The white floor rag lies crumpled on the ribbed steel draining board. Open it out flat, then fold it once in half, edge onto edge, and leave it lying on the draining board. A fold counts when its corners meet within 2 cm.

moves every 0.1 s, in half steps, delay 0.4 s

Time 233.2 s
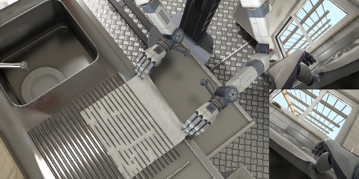C570 R518793373448559438462419455031t515524624i521570626m504570625r487571622l472573609e505727448 L560791315436551442537586534042t515482625i521425625m504425625r488424621l473422609e660796406

R500492500 L500492500
R500494500e493500503 L500494500
hold
hold
hold
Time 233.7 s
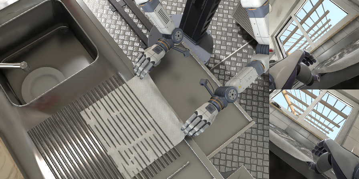C570 R517791372448559438462419455031t515524624i521570626m504570625r487571622l472573609e505725448 L560789315436551442537586534042t515482625i521425625m504425625r488424621l473422609e660795404

Rt500505500i500494500m500496500r500494499l500495500 L500500500
R501500498 L499500502
Rt500505500i500494500m500496500r500494500l501495500 L497500505
Rt500499500i500494500m500496500r500495500l501495500 L494500506500502500500
Rt500499500i500494500m500496501r500495500l500495500 L493502507497502501500
Ri500494500m500496501r500495500l500495500 L495500508
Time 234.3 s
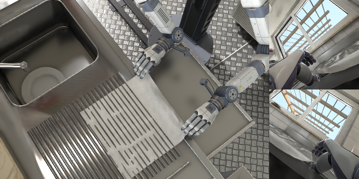C570 R517791372448559438462419455027t515525625i521567626m504568625r487567622l472570609e504725448 L560789315436550442537586534042t515482625i521425625m504425625r488424621l473422609e661794404

Ri500494500m500495500r500495500l500495500 L493498512
R500502500i500494500m500494500r500495500l500495500 L491494511
Ri500493500m500494500r500495500l500495500 L489496510
R502500501i500493499m500494500r500495500l500495500 L490496508
Ri500494498m500494499r500495500l500495500 L490498508
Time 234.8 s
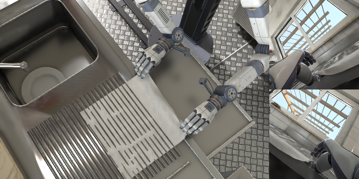C570 R517790372448559438462419455020t515525625i521558626m504561626r487559622l472562609e504725448 L558789317436550442537587533042t515482625i521425625m504425625r488424621l473422609e660796405

Rm500494500r500495500l500495500 L489498510
R500500500502500501500m500494500r500495500l500495500 L487498509
Rt500507499i500502501m500500499l501496500 L486498508
R500502500t501515497i499497499m500499498 L487500506
Rt500509500i500499500m500498500 L488500504
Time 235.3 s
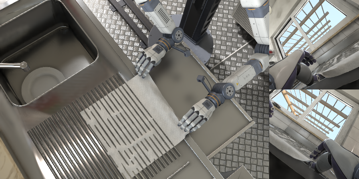C570 R518790372448559438462419455009t515525625i521547624m504552625r487551622l472554609e504725448 L556788319436550442537587533042t515482625i521425625m504425625r488424621l473422609e659796405

Rt500506499m500498500 L490502501t502497500
Rt500507498i500496498m500497499 L491502499t504495499
Rt501509497i499494498m500497499
Rt501510497i499494497m500497499 Lt506493500
R497500501t501510497i499493497m500497499
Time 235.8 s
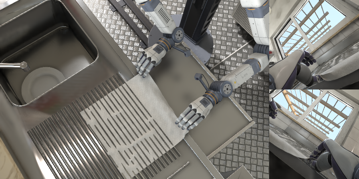C570 R518791372448559438463419455000t515534624i521548625m504548625r487547622l473549609e504725448 L554787321436550441537587533046t512485624i521425625m504425625r488424621l473422609e658797405

Rt501512497i499492497 Lt507492500
Rt501512496 Lt507491500
Rt501513495i499491496m501497498 Lt508490499
R498502499t501515494i499489495
Rt502516494i498489495m501496498 Lt508489499
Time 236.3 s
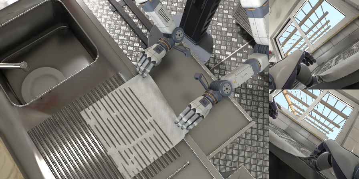C570 R518790372448559438463419455000t515536624i521548625m504545625r487547622l473549609e504725448 L553787321436550442538587533046t512485624i521425625m504425625r488424621l473422609e658796405

Rt502517494 Lt509489499
Rt502517494i497489495 Lt509488499
Rt503518493m500495497
Rt503519492i499487494 Lt508487499
Rt502520492m500494497 Lt508487499
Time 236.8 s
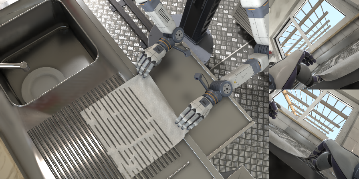C570 R518790372448559438463419455000t515538623i520548625m505546625r487547622l473549609e504725448 L554788321436550442538586533045t513484624i521425625m504425625r488424621l473422609e658796405

Rt503521491i498486493 L491500499t508487499
Rt504522491m501494497 Lt508486498
hold
Ri499485493
Lt508485498
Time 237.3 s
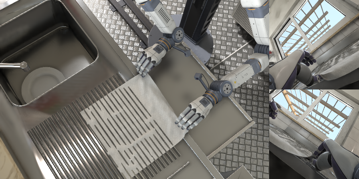C570 R518790372448559438463419455000t514538623i518549625m504545625r487547622l473549609e504725448 L554788321436551442538586533044t514484625i521425625m504425625r488424621l473422609e659796405

L491500499
L494500501t509485498
L497502501
L502504501
L503508499t505487498
L508512495t498500500
L511512493t494510501
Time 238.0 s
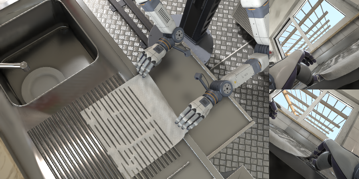C570 R518790372448559438463419455000t516538623i520548625m505545625r487547622l473549609e504725448 L554788321436551442538586533041t517481625i521425625m504425625r488424621l473422609e659796405

L513512487t494511501
L510512485t496508501
L509512482t496509501
L510512480t495511501
L511512479t494513501
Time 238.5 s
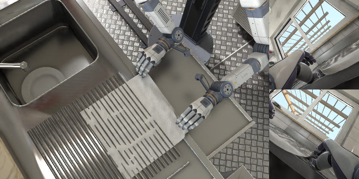C570 R517791372448559438463419455000t516538623i520548625m505545625r487547622l473549609e504725448 L556790320436549442537587533034t519474623i521425625m504425625r488424621l473422609e659798407

L513512480t494515502
L514510478t494517502
L513512480t494519502
L509512482t493520501
L503504488t500502500
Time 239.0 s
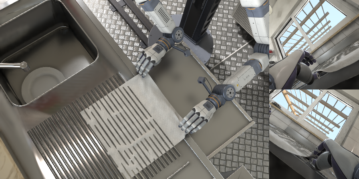C570 R517790373448559438463419455000t516538623i520548625m505545625r487547622l473549609e504725448 L558790317435549442537587533033t517473623i521425625m504425625r488424621l473422609e659797406

L502498494t503493500
L501498498t504491500
Lt502494500
hold
hold
